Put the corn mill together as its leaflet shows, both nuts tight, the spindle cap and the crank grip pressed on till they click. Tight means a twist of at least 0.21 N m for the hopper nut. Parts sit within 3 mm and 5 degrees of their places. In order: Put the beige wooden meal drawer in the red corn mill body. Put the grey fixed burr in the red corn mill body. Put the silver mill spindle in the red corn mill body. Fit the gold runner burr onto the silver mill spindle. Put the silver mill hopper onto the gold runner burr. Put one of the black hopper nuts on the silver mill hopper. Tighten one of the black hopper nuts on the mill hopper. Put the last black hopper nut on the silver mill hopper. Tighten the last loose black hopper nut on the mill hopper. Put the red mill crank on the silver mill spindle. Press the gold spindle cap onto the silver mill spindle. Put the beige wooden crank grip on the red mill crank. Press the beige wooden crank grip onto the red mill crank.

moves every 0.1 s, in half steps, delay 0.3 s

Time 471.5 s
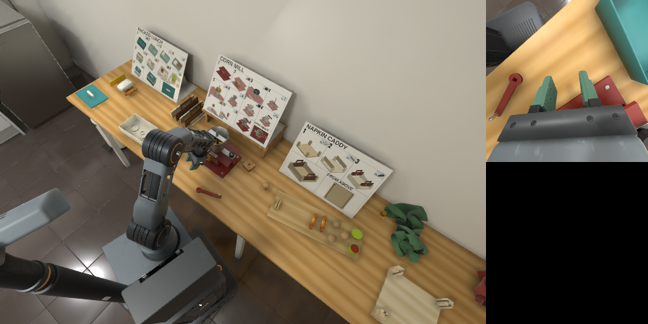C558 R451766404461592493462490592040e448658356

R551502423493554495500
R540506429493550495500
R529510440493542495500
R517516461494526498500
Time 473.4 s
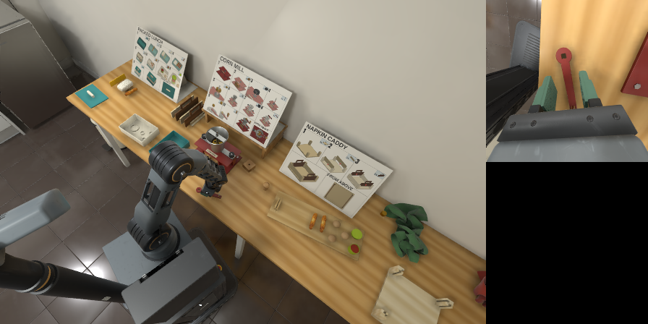C558 R470774376467594511531500595040e458653341

hold
hold
R500500500498500499460
hold
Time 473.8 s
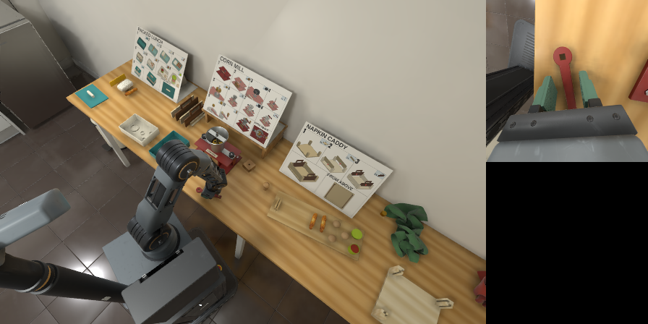C558 R470779376467594511531500595040e461656344

hold
hold
hold
hold
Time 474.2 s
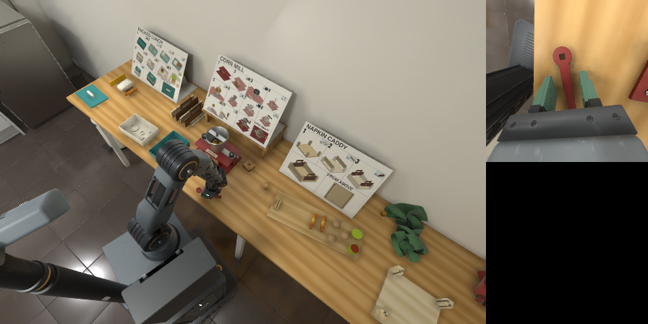C558 R470779376468594510531500595040e461656344

hold
hold
R500498500
R500488500
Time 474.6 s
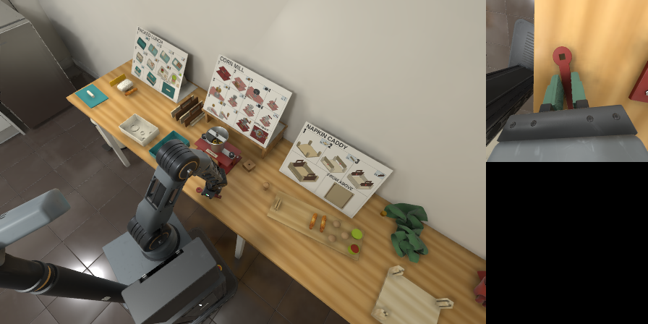C558 R470779376468594510531500595016e461656344

R500476500
R499460497
R500446500
R500452500
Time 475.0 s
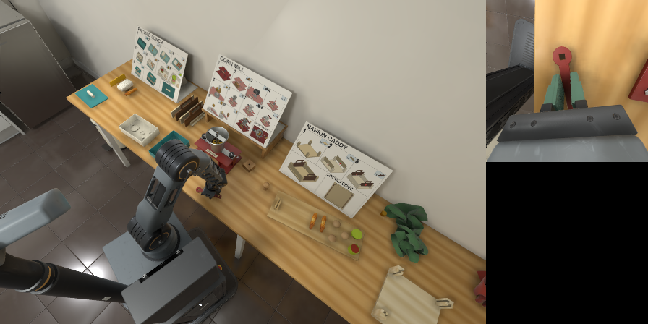C558 R470778376468594510531500595015e460655344

R500470500
R500486500
hold
hold
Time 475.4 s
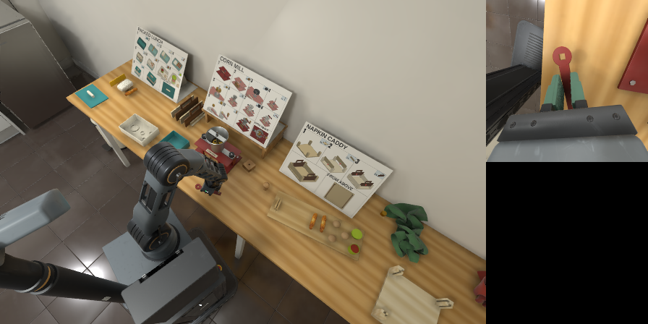C558 R470768375468594510531500595015e454650337

hold
hold
R500482500
R500462500
R501436503
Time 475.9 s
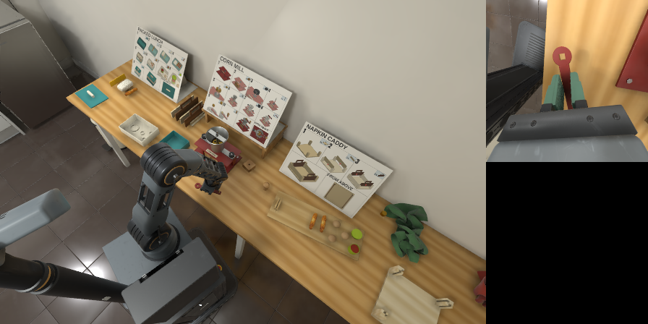C558 R470767375467594510531500595015e453649336

R505416510500502500500
R515412529500506500500
R526422550500510500500
R539436577500514500500
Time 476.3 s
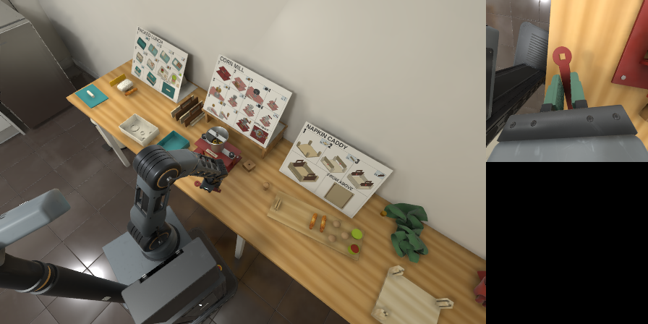C558 R470761375468594510531500595015e449646332

R544448592500516500500
R545452601502518501500
R544450604502520501500
R539450605502520501500
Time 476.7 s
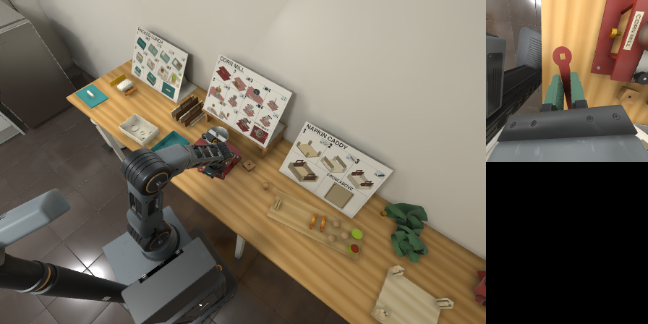C558 R476741386469594513538500592015e445645329

R533452605502520501500
R525460593502520501500
R514470576504516501500
R508488548504510501500
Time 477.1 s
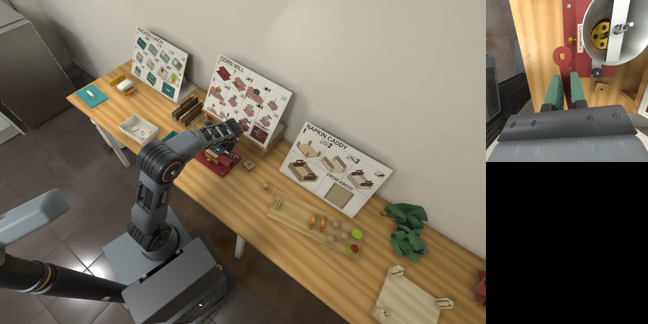C558 R485731409471594517551500586015e451650339

R503504525
R501506509501502498500
hold
hold
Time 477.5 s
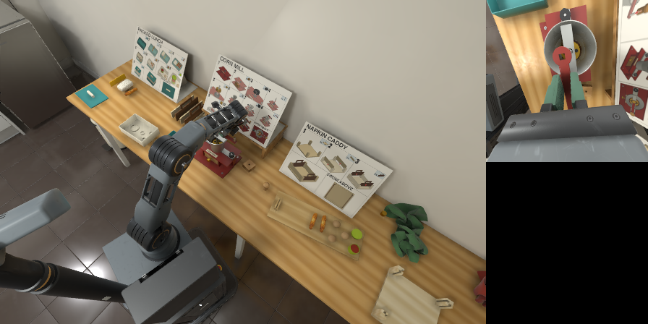C558 R489724425472594521561500580015e455655348

hold
hold
hold
hold
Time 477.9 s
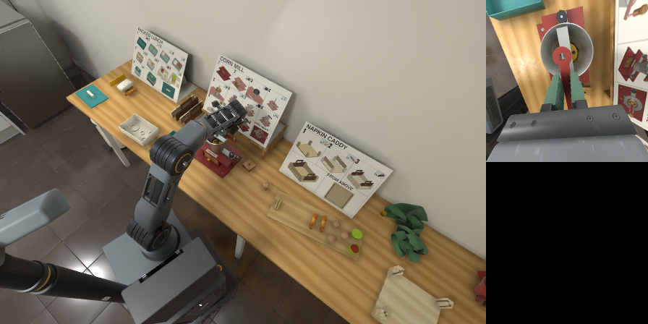C558 R489725427473594522561499579015e456656349

R500510500
R500522500
R499532502
R501536503
R502530501
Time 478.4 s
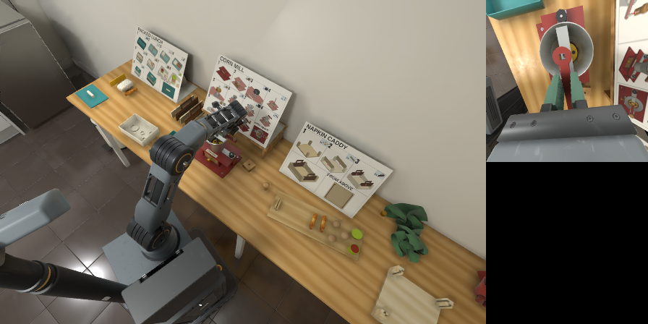C558 R489727427473594522561499579015e456656349

R500520500
R501510498
hold
hold
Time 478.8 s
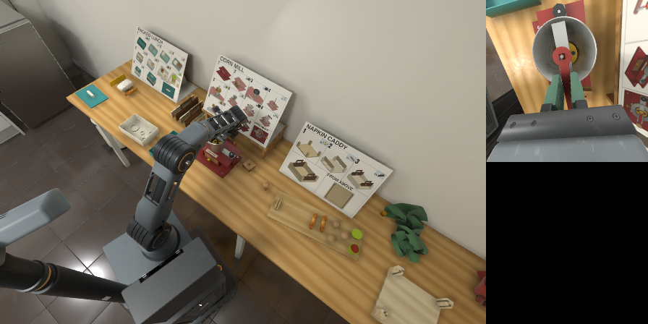C558 R489734427473594522561499579015e457658351

hold
R500500500504502506500
R500502500507502509500
R500502500508500512500
R500502500508500512500
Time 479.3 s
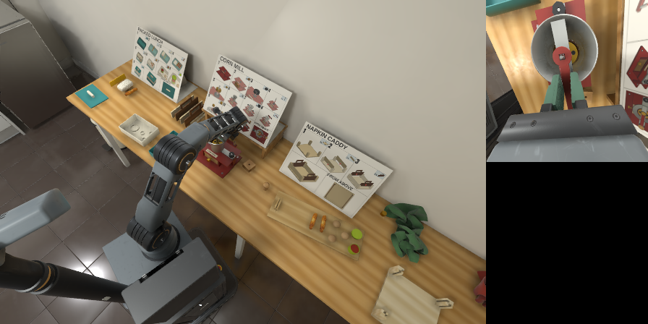C558 R489734427473594522561499579015e457658351

R500504500508500512500
R500502500509500510500
R500500500
R500500500501500503500
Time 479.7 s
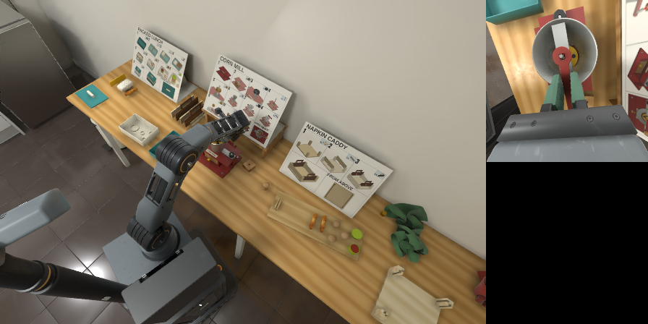C558 R489735427466590528562500579015e459658351

hold
hold
R501498498500500500521
hold
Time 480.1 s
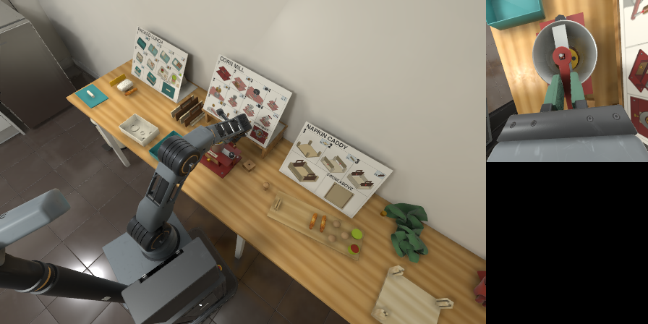C558 R489736427461587531562499579015e460659350

hold
R500500500
hold
hold
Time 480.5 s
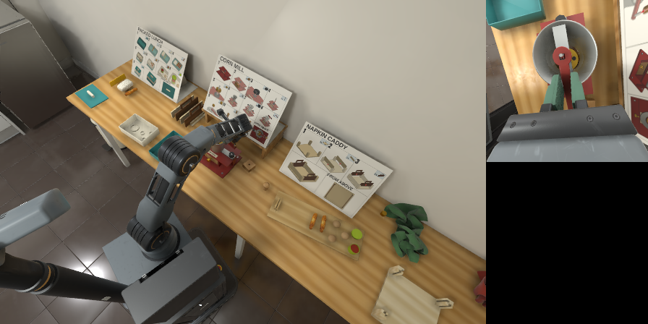C558 R490736427461587531562500579016e460659350

hold
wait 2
R500484500
R500466500
R500458500
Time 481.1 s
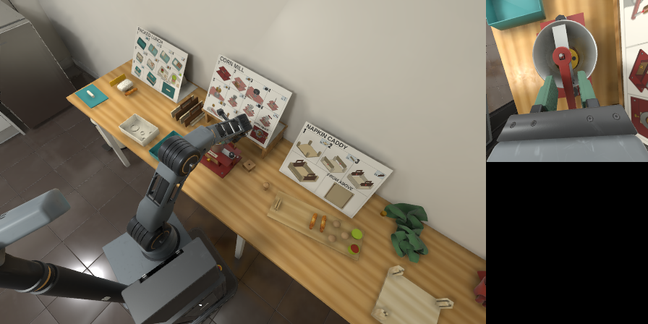C558 R490736427461587531562500579036e460659350

R500464500
R499478502
hold
hold
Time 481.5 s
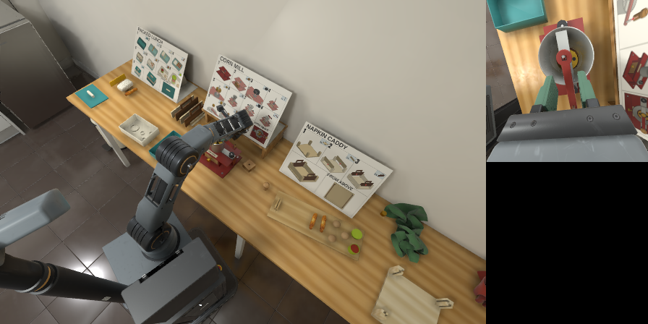C558 R490729427461587531562500579036e459658349

R500500500
R500498500
R500490500e500490500
R500474500e500474500
R500458500e500460500
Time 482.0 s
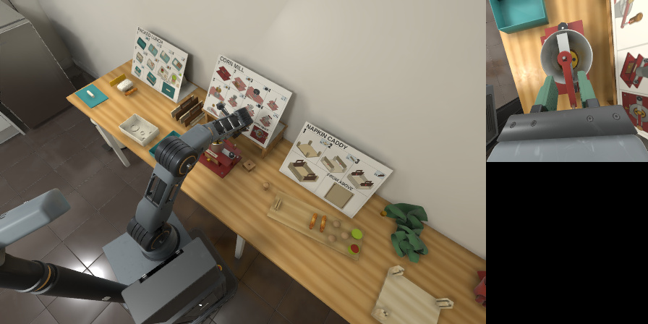C558 R490727427461587531562500579036e459657349

R500452500e498456499
R500450500e499456497
R500454500e498458499
R500464500e500460500
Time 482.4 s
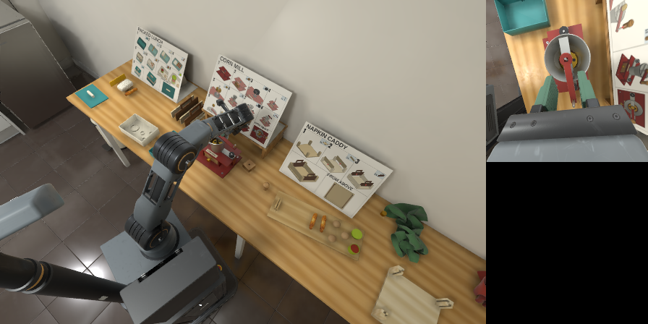C558 R490720427461587531562500579036e459652348

R500480500e503468503
hold
hold
hold
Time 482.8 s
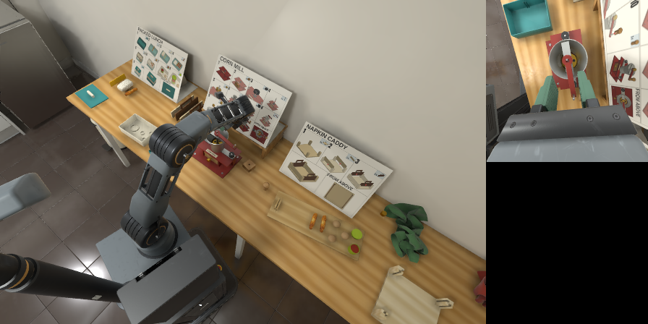C558 R490711427461587531562500579036e459643348

hold
hold
B498500501
B493500504
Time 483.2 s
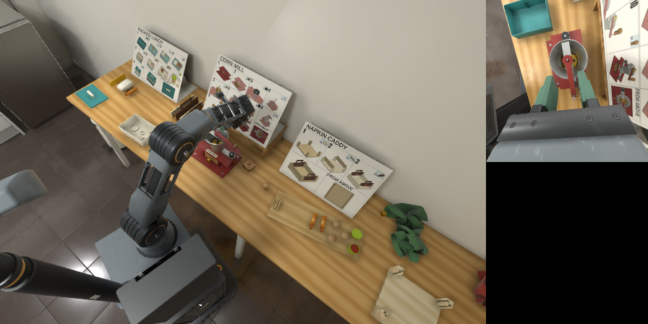C558 R490711427461587531562500579036e459641349

B485500508
B476500509
B467500509
B460500511
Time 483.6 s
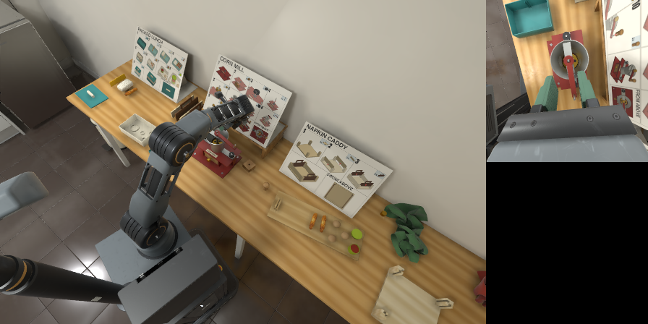C558 R489711426460587530560500580036e459641348

B454500516
B448500520
B442500523
B438500527
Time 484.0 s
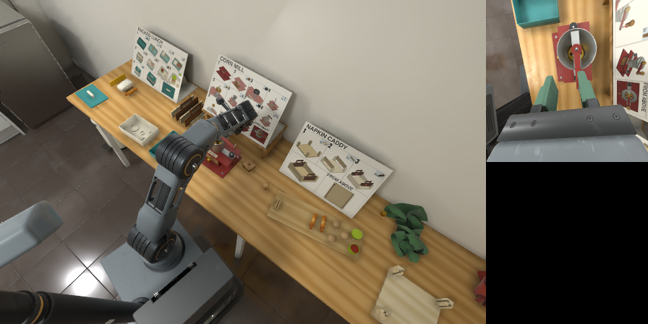C558 R491711417459587528556500583036e465641338

B435500530
R497500501 B432499533
B431499534
B431499535
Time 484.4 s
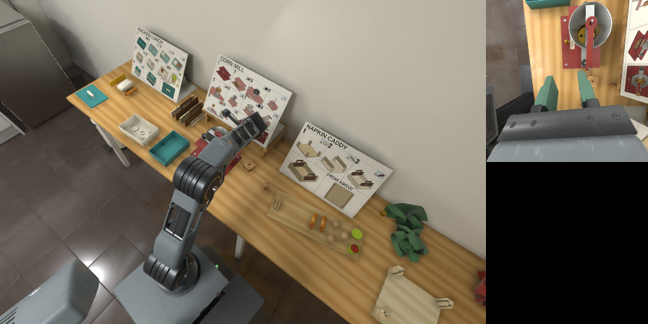C558 R499711401457587525549500587036e479641322

B432499535
R500500500 B434499535
B436499533
B440499532
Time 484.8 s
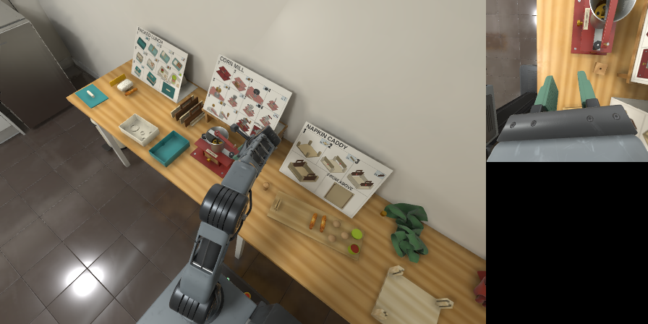C558 R508711384454587520540500592036e496641302

B444499530
B450499526
B457500522
B463500519
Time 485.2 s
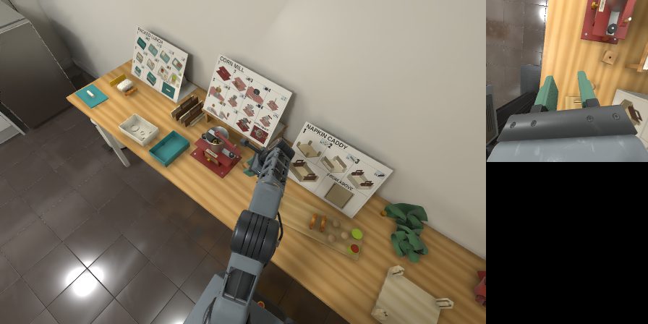C558 R517711371453587516532500595036e514641286

B471500516
R502500501 B479500512
B488500507
B495500502
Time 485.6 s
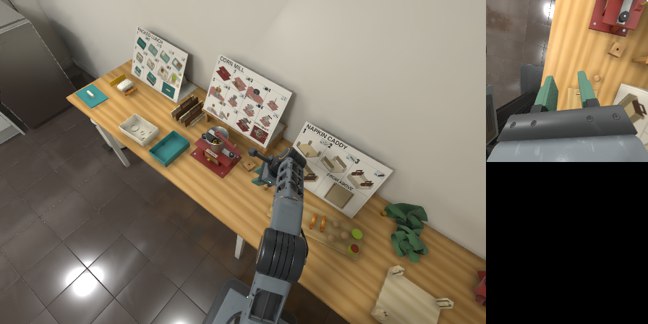C558 R525711360452587513525500597036e528641277

R497500501 B499500494
B500500484
B501500473
R503500499 B501500464
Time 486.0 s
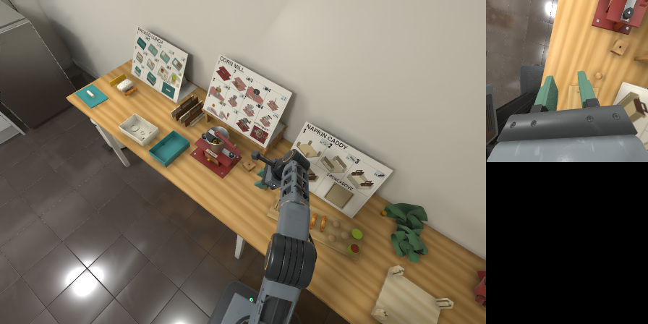C558 R527711358451587512523500597036e532641274

B500500455
B500500447
R503498499 B500500440
B500500434
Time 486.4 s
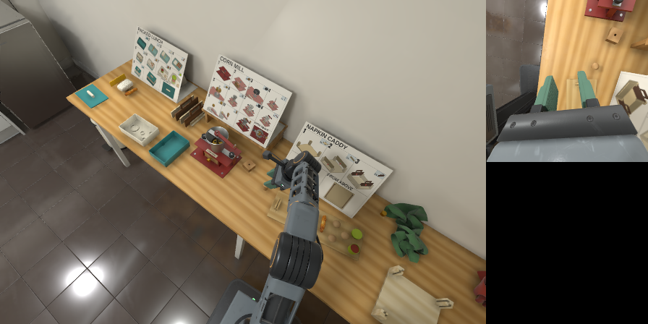C558 R539711358453587516531500595036e536641274

R502500501 B500500428
B500500425
B500500423
B500500421
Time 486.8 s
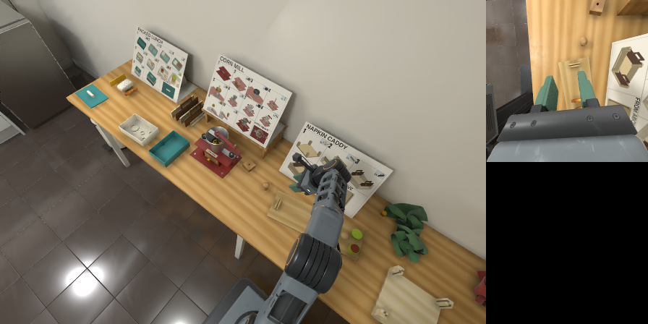C558 R565711354457587525549500587036e545641272

B500500420
B500500421
B500500423
B500500427
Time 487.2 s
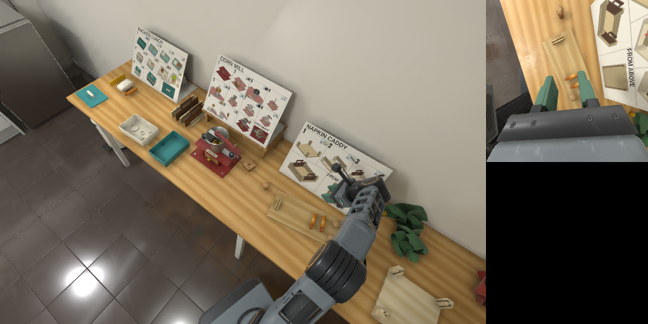C558 R595711343463587534568500573036e557641269

B500500434
B500500440
B500500448
B500500455
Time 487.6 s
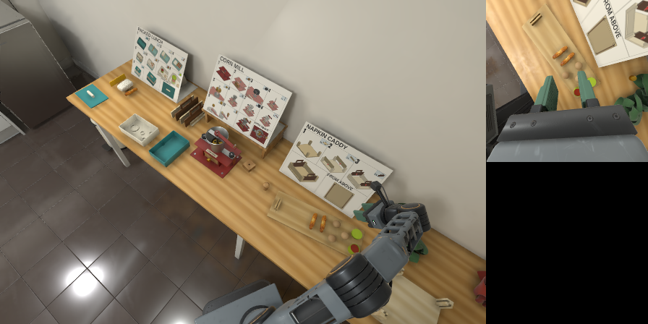C558 R622711326472587542583500556036e567641262

R497500501 B500500465
B500500474
B500500484
R499500502 B501500493
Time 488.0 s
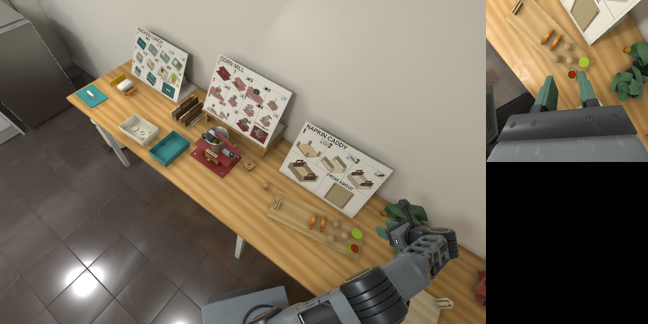C558 R637711312479587545590500543036e574641256

B505500490
B514500477
B524499460
R501500503 B531499447
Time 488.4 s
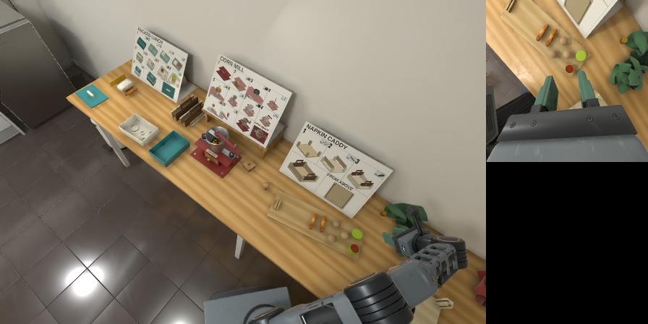C558 R640711307481587546592500539036e575641254

B536498437
R501500498 B539498433
B540498433
B536498439
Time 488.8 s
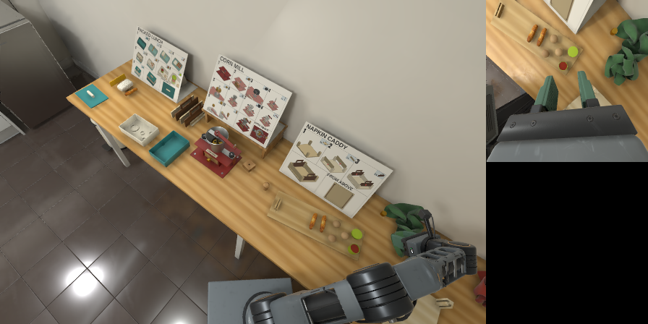C558 R649711304487587548596500526036e578641259

B531498448
B524499461
B514499479
R500500500
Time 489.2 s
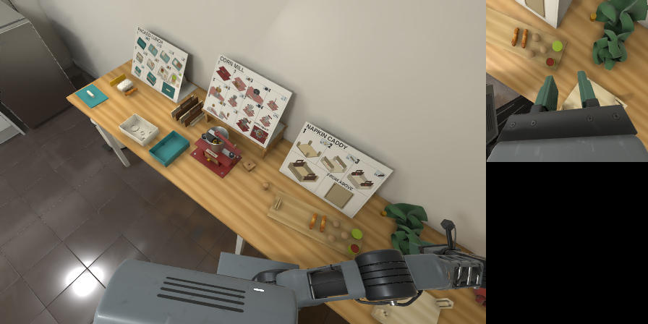C558 R662711296497587550600500507036e583641266

R498500499
hold
hold
hold
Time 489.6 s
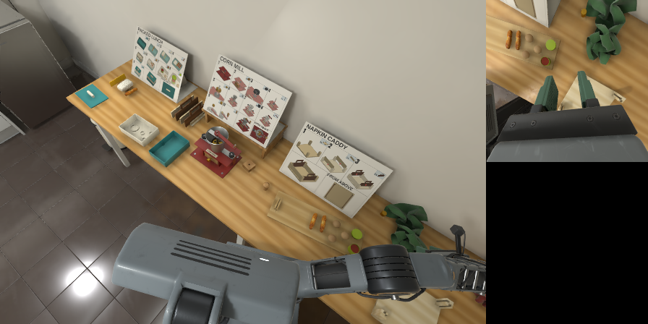C558 R666711294500587550600500501036e586641269

hold
B500500500
hold
hold
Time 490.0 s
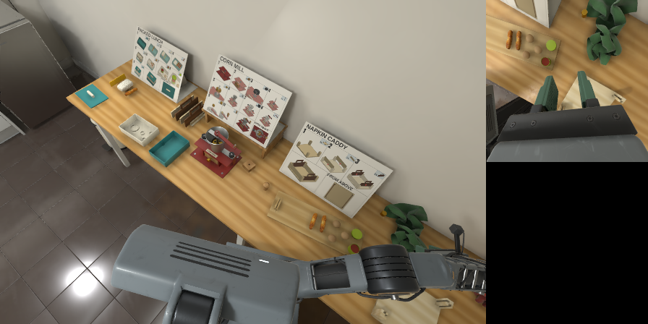C558 R666711294500587550600500501036e586641269

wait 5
R499498497
hold
R500500500
hold
R499500502500500500510
R497498507501502503500
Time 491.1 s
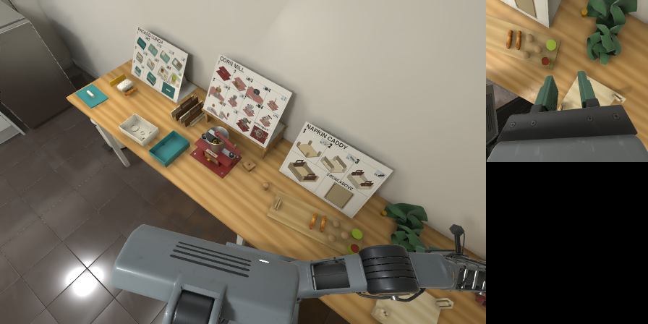C558 R666711294500587550600500501036e585641269

R495500519500504504500
R486518548503512510500
R478538575505518515500
R473552588504522517500
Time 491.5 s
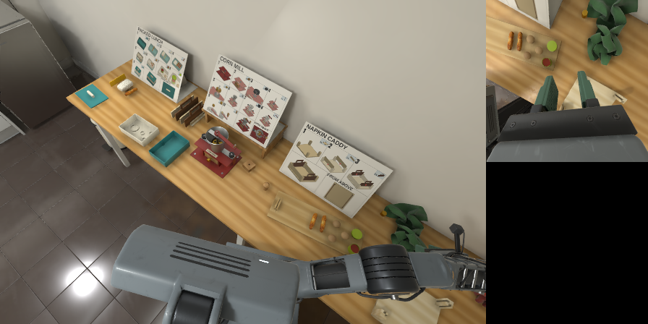C558 R665710295499586550600501500036e585641269

R474562591503524516500
R487570585503522508500
R503580578503520499500
R525588563500520489500
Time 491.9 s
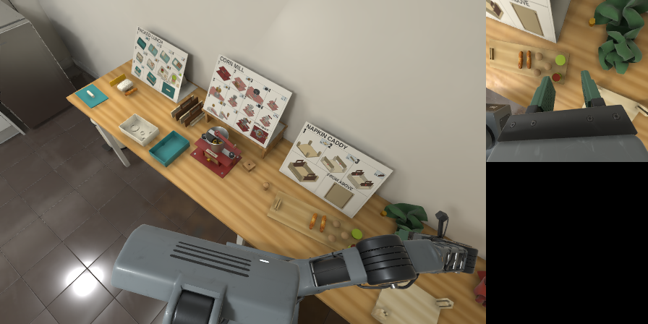C558 R661719312497585553598512486046e586641274

R542592552498518482500
R556586549500518478500
R564580552501518479500
R570572559506520483500
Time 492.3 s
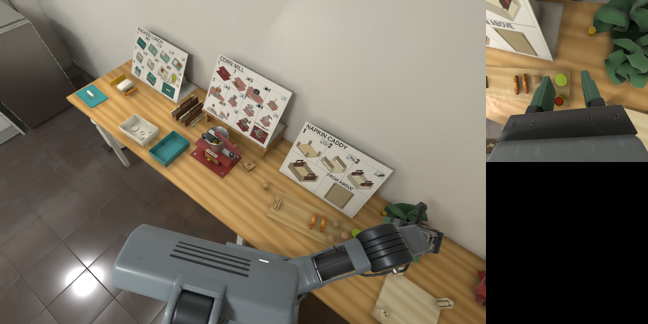C558 R663738328508584553595509471046e591647282

R574564564511520487500
R570556565514520490500
R559550563515518493500
R542536548513514494500
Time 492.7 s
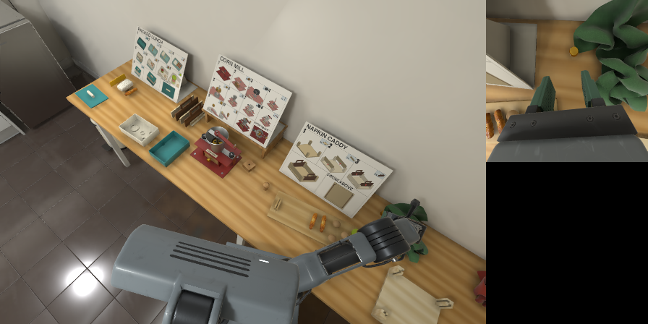C558 R677755340525581553591499458046e600660290

R526522527508510495500
R513508511
hold
hold
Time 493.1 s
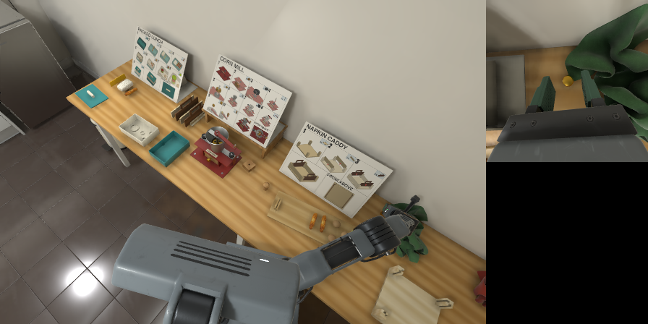C558 R688765352535575557585500448046e607677297

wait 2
R499506504
R497512507502500501500
R496514509
R497512507
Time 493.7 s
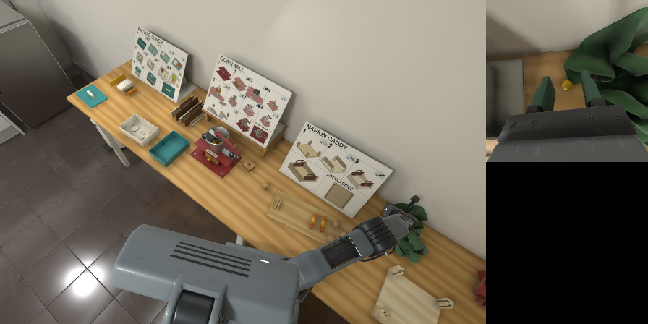C558 R689765353537574557585499447046e607679297

R499506504
hold
R500500500
hold
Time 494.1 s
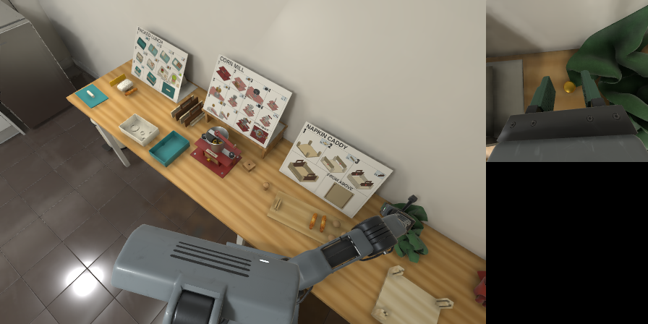C558 R688768354536573558585500447046e608681298

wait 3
R500508500
R500518500
R500530500
R500536500
R500530500
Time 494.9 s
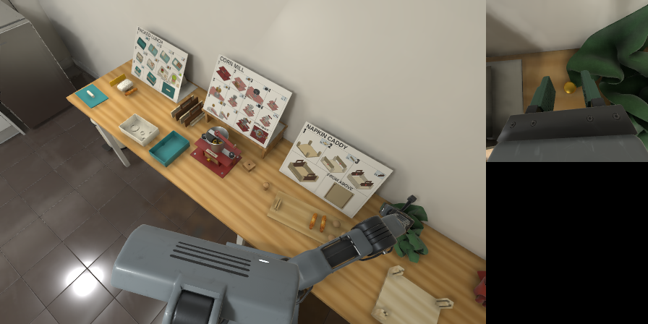C558 R688770355536573558585500447046e608682299

R499522502
hold
R500504500
hold
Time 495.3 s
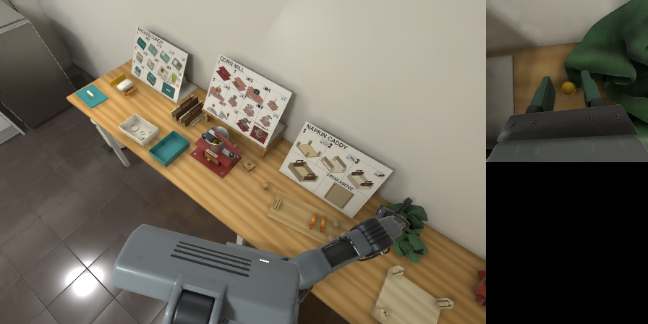C558 R688776355536573558585500447046e609687299

R500500500500502500460
R500498500500502500460
R500498500500500500460
hold
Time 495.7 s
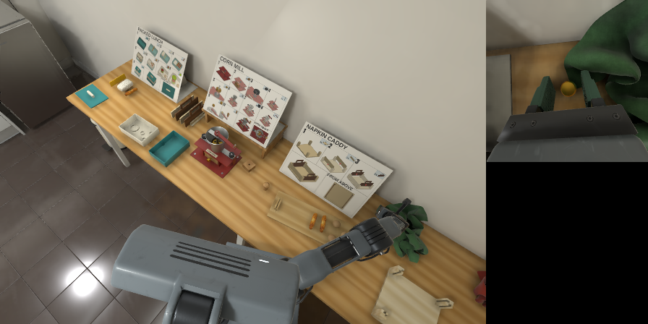C558 R688777355536573558584500446046e609688299

R500500500500500500460
hold
hold
hold
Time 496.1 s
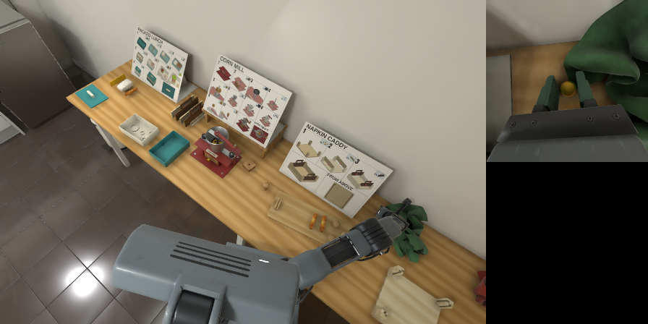C558 R688777355537573557584500446027e609688299

hold
R500490500
R500476500
R498456499
R498446499
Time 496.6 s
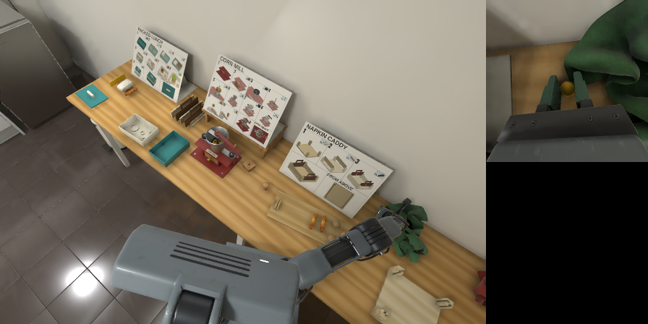C558 R688777355537573557584500446025e609688299

R500452500
R500470500
R500486500
hold
